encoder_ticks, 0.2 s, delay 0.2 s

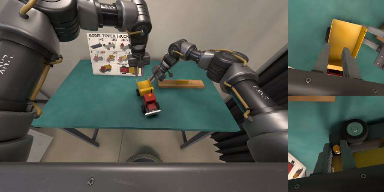R joints 87 13 -94 55 -65 35 32, 622 -37 56, -17 61 -77, -96 -28 -1, 19. L joints 116 -3 -118 72 -70 34 0, 580 28 164, 0 0 -100, 27 -96 0, 24. Torso joints 707. Base. Head 0 52. Camera 125 0 536, 62 0 -79, 0 -100 0
3039,2193,984,2672,1309,2442,2415,19,3370,2008,708,2864,1250,2435,2053,24,707,0,0,2048,2049,2638

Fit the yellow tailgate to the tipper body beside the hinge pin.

3043,2198,984,2675,1305,2445,2414,19,3377,2044,721,2918,1249,2417,2063,24,707,0,0,2048,2050,2638
